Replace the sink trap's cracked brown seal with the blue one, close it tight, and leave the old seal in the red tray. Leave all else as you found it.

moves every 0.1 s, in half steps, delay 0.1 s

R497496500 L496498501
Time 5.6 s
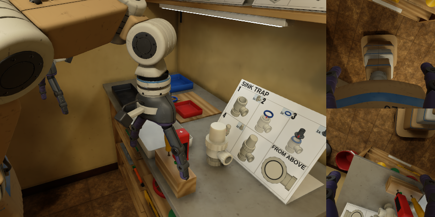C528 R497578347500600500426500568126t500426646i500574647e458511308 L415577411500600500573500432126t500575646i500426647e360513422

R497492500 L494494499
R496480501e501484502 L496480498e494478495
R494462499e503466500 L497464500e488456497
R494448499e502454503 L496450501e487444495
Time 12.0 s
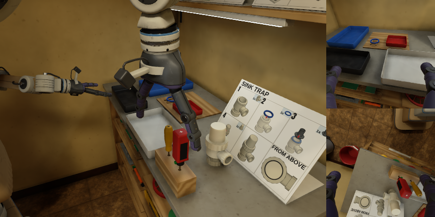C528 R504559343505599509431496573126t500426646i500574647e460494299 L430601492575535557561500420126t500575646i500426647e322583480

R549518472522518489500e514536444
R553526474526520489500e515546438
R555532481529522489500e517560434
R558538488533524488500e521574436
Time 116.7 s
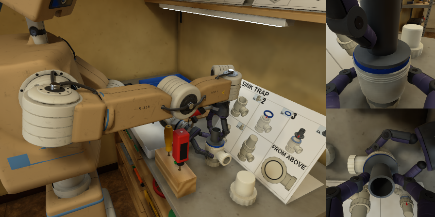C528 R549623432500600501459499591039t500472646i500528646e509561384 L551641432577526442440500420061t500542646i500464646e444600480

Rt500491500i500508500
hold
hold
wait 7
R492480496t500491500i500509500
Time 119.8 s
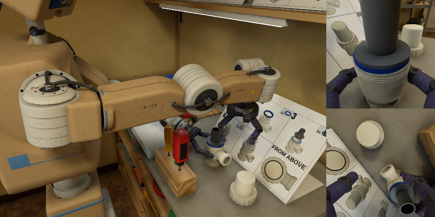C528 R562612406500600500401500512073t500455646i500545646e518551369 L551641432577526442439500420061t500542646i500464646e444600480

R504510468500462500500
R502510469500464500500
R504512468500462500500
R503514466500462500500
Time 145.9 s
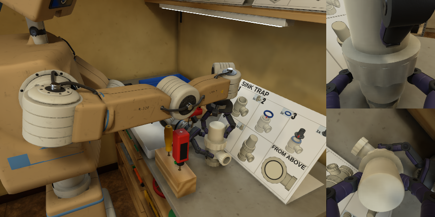C528 R550621432500600499419500559053t500466646i500535646e508562385 L551641432577526442439500420061t500542646i500464646e445600480

R495496496500606500500e502494499
R494496495500606500500e502496499
R494496495499606498500e500498497
R494496495499606498500e500500500
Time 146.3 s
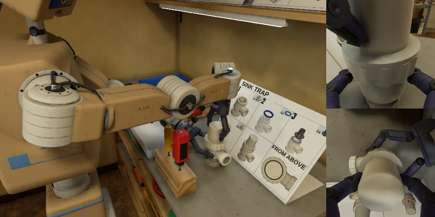C528 R550621432500600500483500598053t500466646i500535646e508562385 L551641432577526441439500420061t500542646i500464646e445600480

R495496496499606498500e500498500
R495496496499604498500e500498500
R494496495499606498500e500498500
R494496495500606500500e500502500
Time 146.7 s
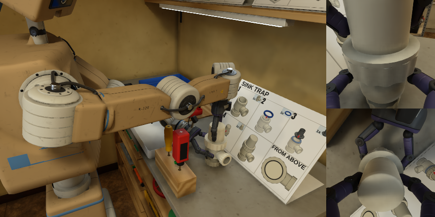C528 R550621432500600499556500583053t500466646i500535646e508562385 L551641432577526441439500420061t500542646i500464646e445600479

R492498496500606500500e500500500
R493498497500606500500e502494499
R493496497499606498500e500496500
R494496495499606498500
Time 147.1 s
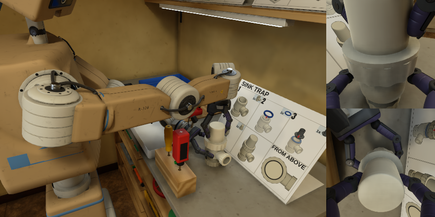C528 R549622432500600499598500521053t500466646i500535646e508562385 L551641432577526441439500420061t500542646i500464646e445600480

R494496495500606500500
R494496495502606499500
R493496497502606499500
R493498497499606498500
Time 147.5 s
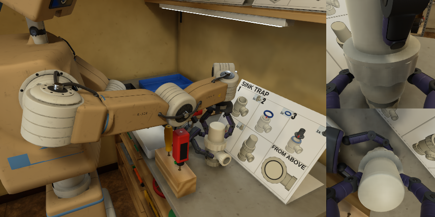C528 R549622432500600500584500446053t500466646i500535646e505569386 L551641432577526442439500420061t500542646i500464646e444600480

R495498496499604498500
R495498496499606498500
R495498496500604500500
R495498496499604498500
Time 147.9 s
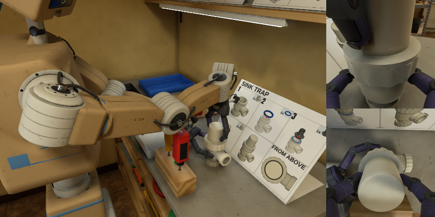C528 R549622432500600500524500403053t500466646i500535646e502575387 L551641432577526442439500420061t500542646i500464646e444600480

R495498496499606498500
R495498496499594498500
R496498498499578498500
R496498498499560498500
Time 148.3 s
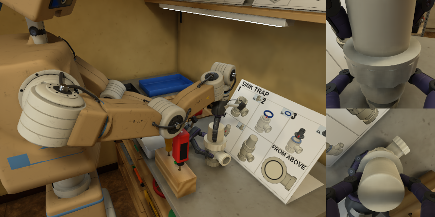C528 R549622432500600500457500410053t500466646i500535646e500578387 L550641432577526442439500420061t500542646i500464646e444600480

R498498497499540498500e500488507
R497496495500522500500
R497496495499508498500
hold
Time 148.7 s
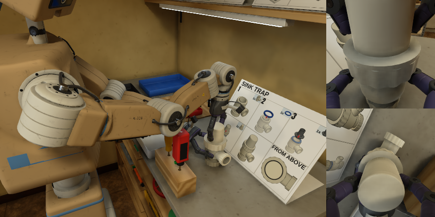C528 R549622432500600500440500420053t500466646i500535646e500578387 L551641432577526442439500420061t500542646i500464646e444600479

hold
Rt500525493i500464488
Rt500509499i500487498
Rt500499500i500501500
Rt500497500i500503500
R496498498t500496500i500505500
Rt500494500i500508500
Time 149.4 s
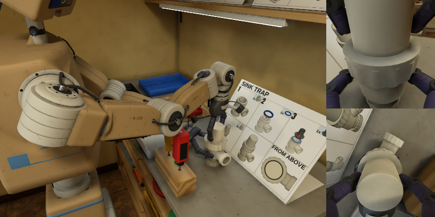C528 R549622432500600499440500420060t500461646i500537646e500577387 L551641432577526442440500420061t500542646i500464646e445600479

R496498498500500500500t500494500i500506500
Rt500497500i500503500
R498496497
Rt500501500
hold
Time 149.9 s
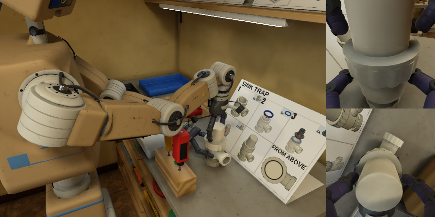C528 R549622432500600499440499420069t500457646i500542647e500577387 L551641432577526442440500420061t500542646i500464646e445600479

hold
R496498498500498500500
R496498498500486500500
R497496500500468500500
R496496498500446500500
R496496498500426500500
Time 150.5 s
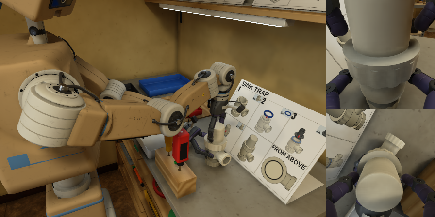C528 R549622432500600499453499412069t500457646i500542647e500577387 L551641432577526442440500420061t500542646i500464646e445600479

R498496497500408500500
R498496497501398502500
R496496498501394502500
R496498498500392500500
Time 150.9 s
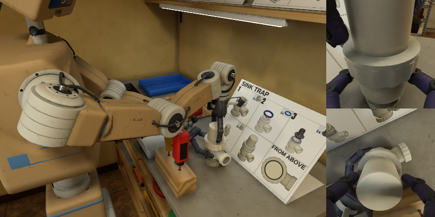C528 R549622432500600499520499402069t500457646i500542647e500577387 L551641432577526442440500420061t500542646i500464646e445600479

R496498498500394500500
R496498498501392502500
R496496498501394502500
R498496497500394500500
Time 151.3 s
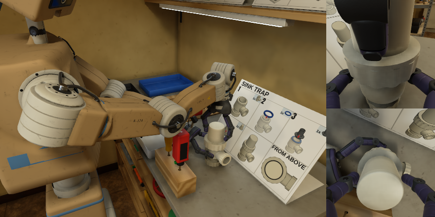C528 R549622432500600499583499445069t500457646i500542647e501576387 L551641432577526442440500420061t500542646i500464646e445600479

R498496497500394500500
R496498498500392503500
R496496498500394503500e523456494
R495496496500394500500
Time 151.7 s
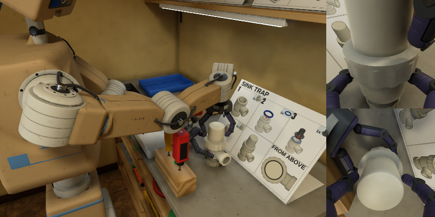C528 R549622432500600499598500520069t500457646i500542647e504570386 L551641432577526442440500420061t500542646i500464646e445600479

R495496496501394502500
R495498496501392502500
R495496496501392502500
R494496495500394500500
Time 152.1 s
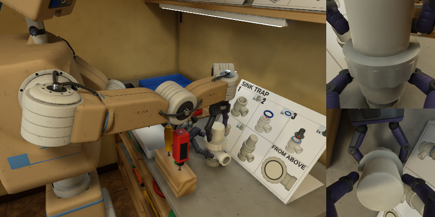C528 R550622432500600500555500584069t500457646i500542647e508563385 L551641432577526442440500420061t500542646i500464646e445600479

R495494496500394500500
R495496496498392501500
R495496496498394501500
R495494496500394500500
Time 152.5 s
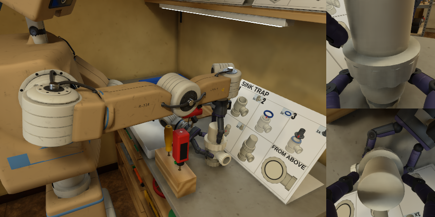C528 R550622432500600499481501598069t500457646i500542647e509558385 L551641432577526442440500420061t500542646i500464646e445600479

R493496497501392502500
R493496497501392502500e498512501
R495496496500394500500
R495498496500392500500
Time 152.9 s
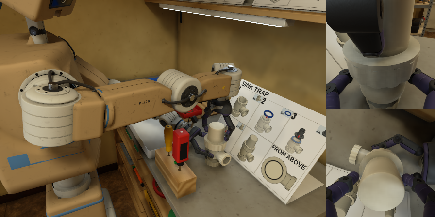C528 R550622432500600500417500556069t500457646i500542647e509558385 L551641432577526442440500420061t500542646i500464646e445600480

R495498496500394500500
R495496496500392500500e498510501
R495496496500390500500
R492496496500392500500
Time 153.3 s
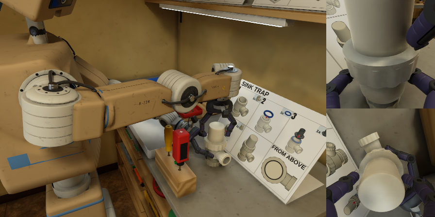C528 R550622432500600499402499481069t500457646i500542647e509558385 L551641432577526442439500420061t500542646i500464646e444600480

R495496496500392500500
R495496496500394500500e499506498
R495496496500406500500
R494496495500420500500e499510498
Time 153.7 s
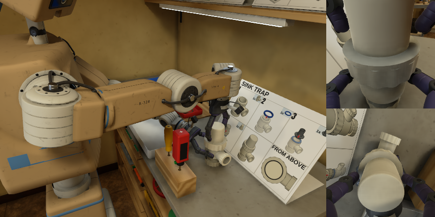C528 R550622432500600499443499418069t500457646i500542647e509558385 L551641432577526442440500420061t500542646i500464646e445600480

R494498495500440500500e500504500
R493498497500460500500
R493496497500480500500
hold
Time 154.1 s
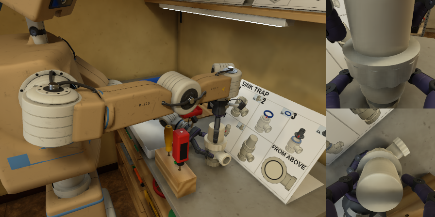C528 R549622432500600499479499402069t500457646i500542647e509558385 L551641432577526442439500420061t500542646i500464646e444600480

hold
R496498498t500505500i500495500
hold
R494496499t500505500i500495500
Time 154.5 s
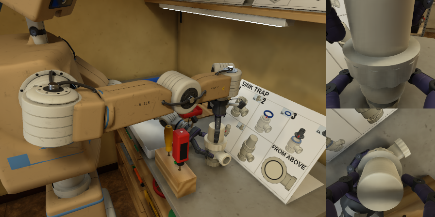C528 R550622432500600499479499402065t500459646i500540647e509558385 L551641432577526442440500420061t500542646i500464646e444600480

Rt500505500i500495500
Rt500505500i500495500
Rt500505500i500500501
Rt500505499i500491499
Rt500517496i500473493
R494498495500506500500t500528491i500457484
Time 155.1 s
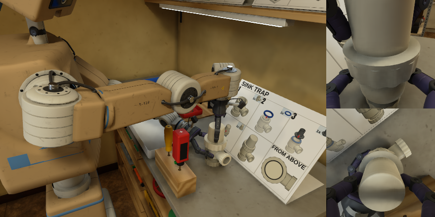C528 R550622433500600499479499402056t500465646i500537647e509558385 L551641432577526442440500420061t500542646i500464646e444600480

R494498495502514499500t500530490i500455482
R494496495502530499500t500532489i500454481
R494496495500546500500
R493498497500566500500
